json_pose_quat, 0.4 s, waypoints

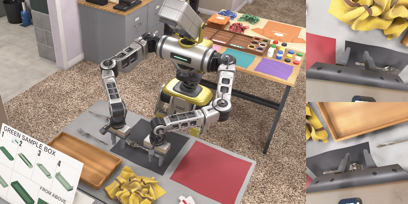R 543 -89 879, 0 0 -100, -3 -100 0, 40. L 542 119 884, 0 0 -100, 0 -100 0, 41. Base. Camera 1433 566 1952, -71 -38 -59, -50 86 5
{"right": {"position": [0.543, -0.089, 0.879], "rotation": [0.002, -1.000, 0.015, 0.000], "gripper": 0.040}, "left": {"position": [0.542, 0.119, 0.884], "rotation": [0.002, -1.000, 0.000, -0.001], "gripper": 0.041}, "base": [0.000, 0.000, 0.000]}

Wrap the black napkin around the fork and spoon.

{"right": {"position": [0.543, -0.091, 0.841], "rotation": [0.002, -1.000, -0.001, -0.001]}, "left": {"position": [0.543, 0.119, 0.840], "rotation": [0.002, -1.000, -0.004, -0.001]}}
